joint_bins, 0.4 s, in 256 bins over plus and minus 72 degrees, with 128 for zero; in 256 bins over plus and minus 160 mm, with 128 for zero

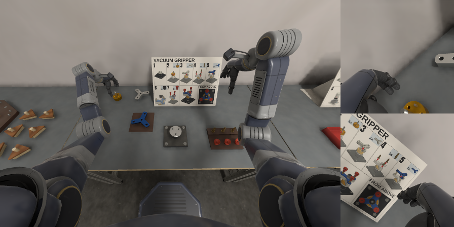R joints 24 61 -17 96 23 -115 7, 547 -262 257, 0 0 -100, 100 0 0, 96, tips 15 -12 123, 21 106 124, 4 106 125, -13 107 122, -28 104 102. L joints 19 63 5 41 12 -70 -28, 705 380 83, 0 0 -100, -100 8 0, 78, tips 15 -1 125, 24 -94 126, 6 -93 125, -10 -40 66, -21 -39 59. Torso joints 555. Base. Head 0 52. Camera 110 0 589, 61 0 -79, 0 -100 0

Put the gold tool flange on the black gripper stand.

128 128 128 128 128 128 128 255 128 128 128 128 128 128 128 128 128 128 128 128 128 128 128 128 127 128 127 129 130 126 207 128 128 128 128 128 128 128 128 128 128 128 128 128 128 128 128 128 128 128 128 128
